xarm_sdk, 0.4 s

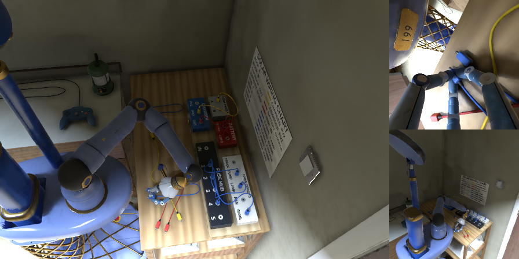R 308 6 799, -66 3 -75, 75 -2 -66, 9, tips 0 -9 145, 13 5 146, -12 5 146. Base. Camera 350 -536 2098, 12 55 -83, 99 -15 4
arm.set_servo_cartesian([308.0, 6.2, 798.9, -138.4, -0.3, 88.1])
arm.set_gripper_position(52)
arm.move_thumb(0.0, -9.3, 144.6)
arm.move_index(13.3, 5.4, 146.0)
arm.move_middle(-12.2, 5.3, 146.2)
base.move(0.0, 0.0, 0.0)

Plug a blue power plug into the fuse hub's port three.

arm.set_servo_cartesian([308.1, 5.4, 829.6, -138.4, -0.3, 88.1])
arm.set_gripper_position(0)
arm.move_thumb(0.0, 2.5, 138.2)
arm.move_index(-6.7, -4.0, 133.5)
arm.move_middle(8.3, -5.0, 133.5)
base.move(0.1, 0.0, 0.0)
